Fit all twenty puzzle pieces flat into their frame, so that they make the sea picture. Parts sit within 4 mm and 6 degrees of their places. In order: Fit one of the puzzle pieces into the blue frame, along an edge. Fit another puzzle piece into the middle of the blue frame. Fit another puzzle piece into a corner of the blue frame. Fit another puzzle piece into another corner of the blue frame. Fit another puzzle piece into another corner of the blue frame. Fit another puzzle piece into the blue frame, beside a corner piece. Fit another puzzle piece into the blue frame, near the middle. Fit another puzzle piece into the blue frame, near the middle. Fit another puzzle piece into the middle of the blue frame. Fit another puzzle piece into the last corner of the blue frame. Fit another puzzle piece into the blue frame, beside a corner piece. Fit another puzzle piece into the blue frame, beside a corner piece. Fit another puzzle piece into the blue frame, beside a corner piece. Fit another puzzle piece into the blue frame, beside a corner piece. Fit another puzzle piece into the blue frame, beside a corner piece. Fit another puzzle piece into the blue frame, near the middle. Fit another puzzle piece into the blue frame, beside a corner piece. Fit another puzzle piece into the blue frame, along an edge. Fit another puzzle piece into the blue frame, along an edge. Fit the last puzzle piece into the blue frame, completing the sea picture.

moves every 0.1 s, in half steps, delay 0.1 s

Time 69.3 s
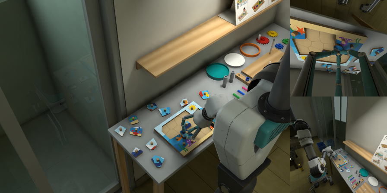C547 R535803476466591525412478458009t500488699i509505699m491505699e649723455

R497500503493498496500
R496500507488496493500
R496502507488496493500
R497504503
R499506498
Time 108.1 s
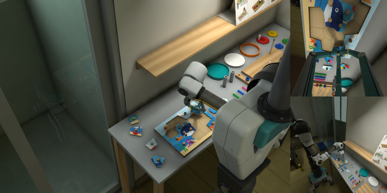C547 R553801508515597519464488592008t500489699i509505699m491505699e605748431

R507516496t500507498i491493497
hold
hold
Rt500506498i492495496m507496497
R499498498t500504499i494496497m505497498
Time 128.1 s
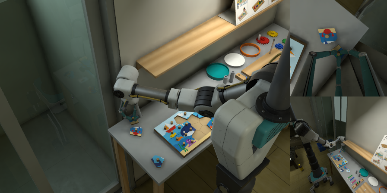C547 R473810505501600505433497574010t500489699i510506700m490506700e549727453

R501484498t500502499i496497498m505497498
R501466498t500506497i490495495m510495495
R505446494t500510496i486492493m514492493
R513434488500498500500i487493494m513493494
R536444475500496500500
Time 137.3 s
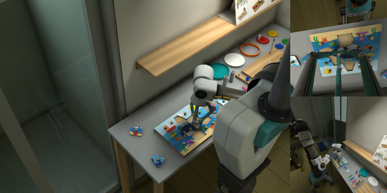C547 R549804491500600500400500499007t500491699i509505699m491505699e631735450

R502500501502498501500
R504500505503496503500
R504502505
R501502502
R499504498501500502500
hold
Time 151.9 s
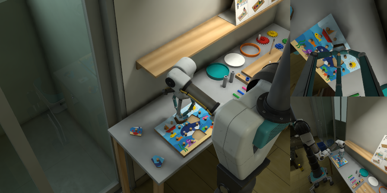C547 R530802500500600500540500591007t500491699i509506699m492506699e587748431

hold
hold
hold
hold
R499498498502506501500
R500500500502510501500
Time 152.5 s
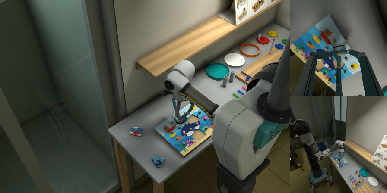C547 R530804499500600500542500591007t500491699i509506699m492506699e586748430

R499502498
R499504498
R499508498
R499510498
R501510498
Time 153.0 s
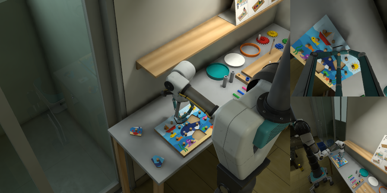C547 R530805500500600501546500589007t500491699i509506699m492506699e586748429

R501510496
R499508498
R499506498
hold
R499500498
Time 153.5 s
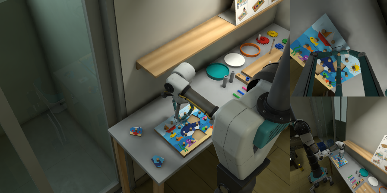C547 R530807500500600501546500589007t500491699i509506699m492506699e586748429

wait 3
R499500496t500507498i489493496m510494497
Rt500502499i496498499m503498499
Rt500499500i501500500m499500500
Rt500499500i501501500m499501500
Rt500498500i502501500m499501500
R499496498t500497500i502501500m498501500
R499490498t500494500i504502500m496502500
R499480498
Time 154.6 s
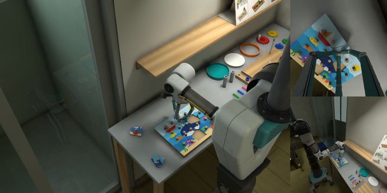C547 R530808500500600501546500589014t500487699i512507699m489507699e586748429

R496472493500498500500
R490466486500492500500t500499500m499500500
R471472465500478500500t500499500m499500500e502500499
R449480446500462500500
R417490429500444500500
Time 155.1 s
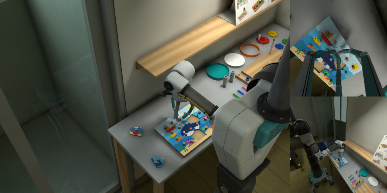C547 R527803497499600501540500592022t500483699i515509699m485509699e586748428

R390494424500432500500
R368496434500424500500
R354498451499422498500
R349498476500422500500
R351498496500422500500
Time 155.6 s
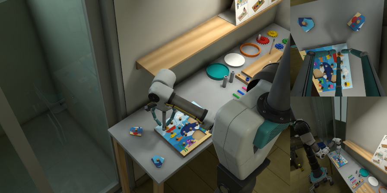C547 R503802484500600500491500600022t500483699i515509699m485509699e574745434

R366500512498430501500
R387502521498440501500
R422504519499458502500
R453504512501474502500
hold
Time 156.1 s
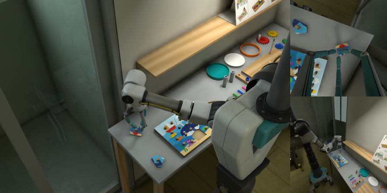C547 R479803486501600499450501586022t500483699i515509699m485509699e559736445

R492498500
R498498499
hold
hold
hold
R499508498
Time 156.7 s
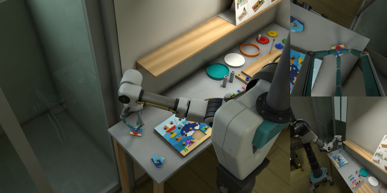C547 R477803487500600500447500585022t500483699i515509699m485509699e558736445

R500518500
R500528500
R500530500t500502500i498498500m502499500
R499528498t500504500i496497500m504497500
R499520498
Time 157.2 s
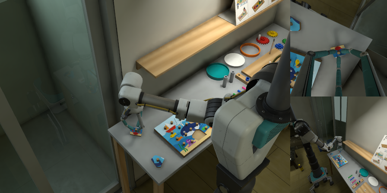C547 R477808487500600500447500585018t500485699i513507699m487508699e558736445

R499512498t500504500i496498500m504498500
Rt500504500i496498500m504498500
Rt500504500i496498500m504498500
R499496498t500499500i499500500m501500500
R499484498t500504498i494497497m506497497e505498509
R501466498t500508497i489494495m511494495
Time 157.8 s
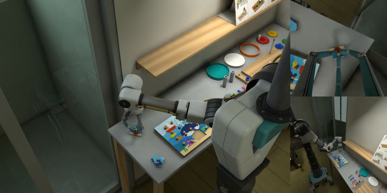C547 R477810487500600500447500585010t500488699i509505700m490506700e558736445

R505446496500498500500t500511496i486492494m514492494
R515434495500494500500
R539444491500484500500
R569462488500474500500
R603482482500462500500
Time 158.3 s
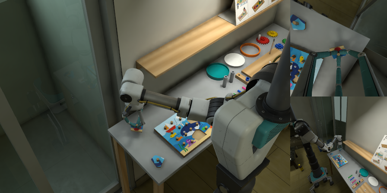C547 R480800487500600500443500582007t500490698i508505699m492505699e564738446

R623492479500454500500
R636496475499448498500
R643498475499446498500
R645498474499446498500
R647498476499446498500
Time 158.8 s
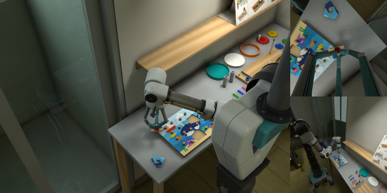C547 R507799483499600501419499558007t500490698i508505699m492505699e592744447

R645498474499446498500
R643498475499446498500
R638498474499448498500
R629500477498450499500
R605508480498460499500
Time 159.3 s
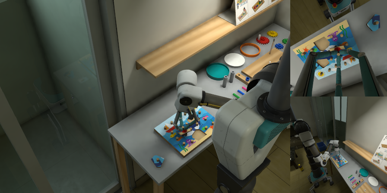C547 R536799479500600501403499524007t500490698i508505699m492505699e624739448

R577518486498470499500
R543524491
R521524494500492500500
R507516496
hold
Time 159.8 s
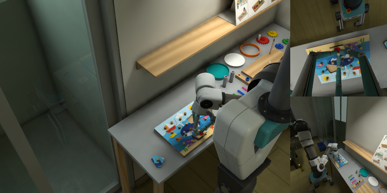C547 R549803477500600500400500507007t500490698i508505699m492505699e636735447

hold
Rt500509497i488491494m512491494
hold
hold
R498500499501502502500
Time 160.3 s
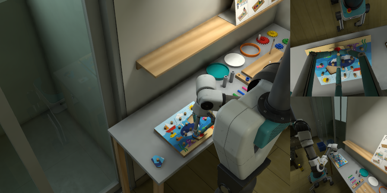C547 R549804477500600500400500507007t500489699i508504699m492504699e636735447

R498500501501504504500
R498504501
R500504500
R499508498
R499510498
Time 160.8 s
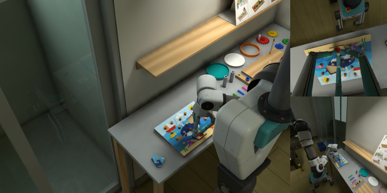C547 R549805477498600500400498509007t500489699i508504699m492504699e636735447

R501510496
R501510498
R501508498
R499508498
hold
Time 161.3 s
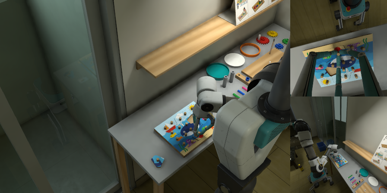C547 R549807477498600500400498509007t500489699i508504699m492504699e636735446

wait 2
Rt500507498i491494497m509494497
R499500498t500502499i497498499m503498499
Rt500499500i501500500m499500500
Rt500499500i501501500m499501500
Rt500498500i502501500m498501500
R499496496t500498500m498501500
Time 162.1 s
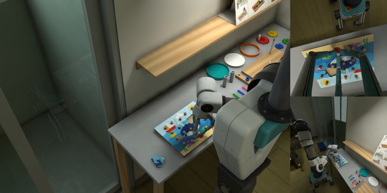C547 R549808477498600500400498509011t500487699i510505699m490506699e636735446

R501490496t500497500i503502500m497502500
R499482496i504502500m497502500
R496472495t500498500i503502500m497502500
R486466489i502502500
R464470475
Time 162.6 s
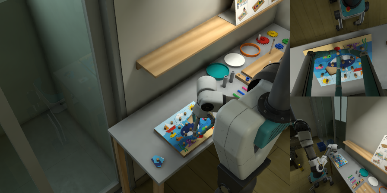C547 R549804477498600500400498509020t500484699i514508699m486508699e636735446

R438480458t500499500
R410490441501500498500
R389496426
R376496418499498498500
R371496415499498498500
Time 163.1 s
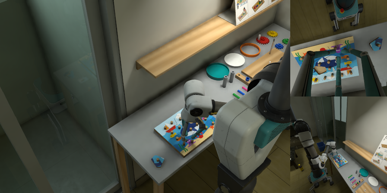C547 R531802465499600500400499509021t500483699i515509699m485508699e619742444

R370496413
R373498416
R386500423500498500500
R404504434
R432504453500498500500
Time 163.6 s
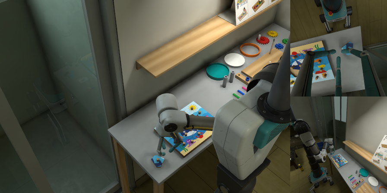C547 R506802449500600500400500507021t500483699i515509699m485508699e595747438

R458506471
hold
hold
hold
hold
hold
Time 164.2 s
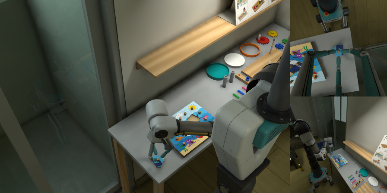C547 R501803445500600500400500507021t500483699i515509699m485508699e590747436

hold
hold
R501500498
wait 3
R499508498
R498518501
R500528500
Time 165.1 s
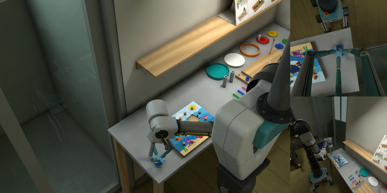C547 R501805446500600500400500507021t500483699i515509699m485508699e591747436

R498530501t500501500i498499500m502499500
R499528498t500503500i496498500m504498500
R499522498
Rt500503500i496498500m504498500
Rt500503500i496498500m504498500
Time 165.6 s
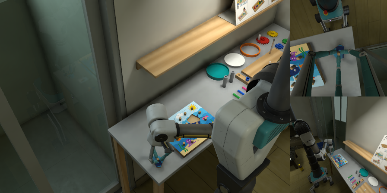C547 R501810446500600500400500507013t500486699i511506699m489506699e591747436

Rt500503500i497498500
R499496498t500503501i496498500m504498500
R499484498t500501500i497498499m503498499
R499468498t500505498i492495497m508495497
R503446503500496500500t500509496i487492494m513493494
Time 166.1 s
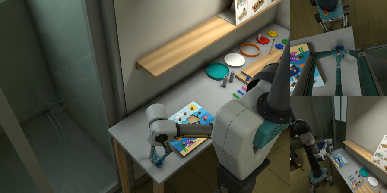C547 R501808446500600500400500507009t500488699i509505700m491505700e591747436

R511436509500490500500t500510496m513493494
R530444533502474499500i487493494
R550464558500456500500
R574482589500434500500
R593492610500420500500
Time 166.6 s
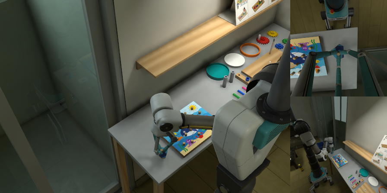C547 R508799454500600500401500485007t500489698i508505699m492505699e597744445

R604496622500410500500
R607496625500406500500
R608496627499404498500
R608496627499404498500
R604496622500408500500
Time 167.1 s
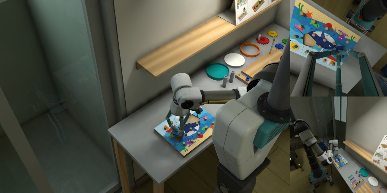C547 R530799481500600500431500427007t500489698i508505699m492505699e620729468

R598498613500414500500
R579508591500430500500i488492495m512492495
R557516567500448500500
R534524538500470500500
R516522518500484500500
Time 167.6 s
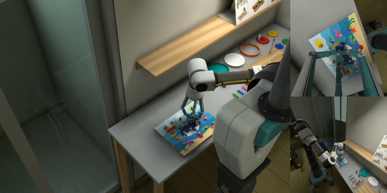C547 R545802499500600500472500404007t500488698i508505699m492504699e633715477

R506514505
R502506499502498499500
hold
hold
R499498496
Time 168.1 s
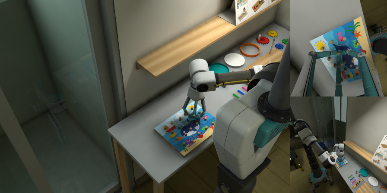C547 R546804500500600500474500403007t500488698i508505699m492504699e633715477

hold
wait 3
Ri489491495
hold
hold
R497502497
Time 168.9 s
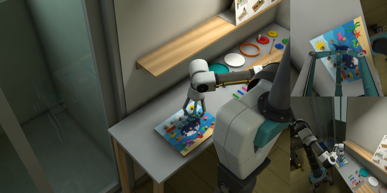C547 R546804500500600500474500403007t500488699i508504699m492504699e633715477

R498506499500502500500
R498508499
R499510498
R499510496
R499510496
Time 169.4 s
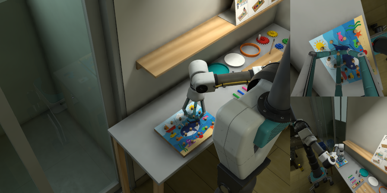C547 R546806500500600500473500404007t500488699i508504699m492504699e632716477

R499508496
R499506498
R499504498
hold
hold
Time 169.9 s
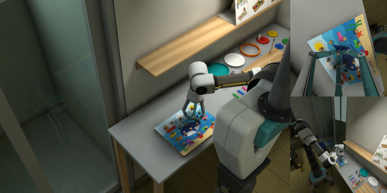C547 R546807500500600500473500404007t500488699i508504699m493504699e632716476

Rt500507497i491494496m508494496
R499502496t500502499i497498499m503498499
Rt500499500i501500500m499500500
R499500496t500499500i501501500m499501500
Rt500498500i501501500m498501500
R499496498t500498500i502501500m498501500
R499488498t500497500i503502500m497502500
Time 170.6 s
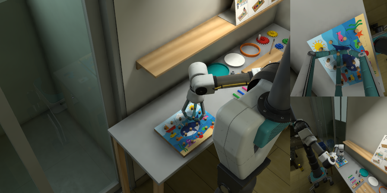C547 R545808500500600500473500404012t500485698i510506699m490505699e632717476

R499480498t500498500
R499468498i504502500m496502500
R499458498t500500501m497502500
R499450498
R501444498t500496500i504502500m496503500
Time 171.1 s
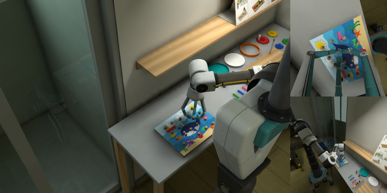C547 R545802500500600500473500404021t500483699i515508699m486508699e633715477

R505446494500504500500t500491500i508505500m492505500
R511448486500512500500t500486500i512507500m488507500
R528452469500534500500t500484500i514509500m485508500
R550454450500556500500t500485500i513508500m486508500
R575454428500582500500i509505500
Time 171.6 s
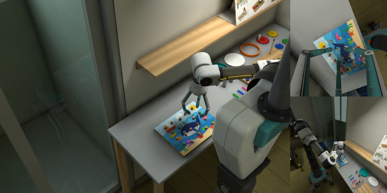C547 R549792496500600500459500409060t500463699i531518699m468518699e639711478

R589456413500598500500e597464455
R589460413498600499500
R577466423498588499500
R553474447499564498500
R532482466499540498500
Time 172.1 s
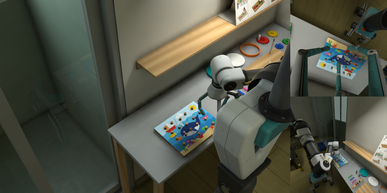C547 R566784481500600500413500451069t500459699i536520699m464521699e656703470

R513490481
hold
R501498496500502500500
hold
hold
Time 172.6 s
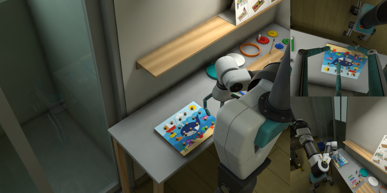C547 R568783479500600500409500459070t500459699i536520699m464521699e658702469

hold
hold
hold
hold
hold
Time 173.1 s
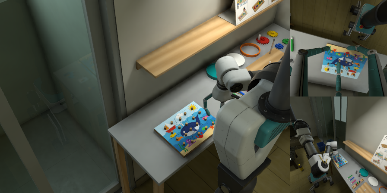C547 R568783479500600500409500458070t500459699i536520699m464521699e658702469

done
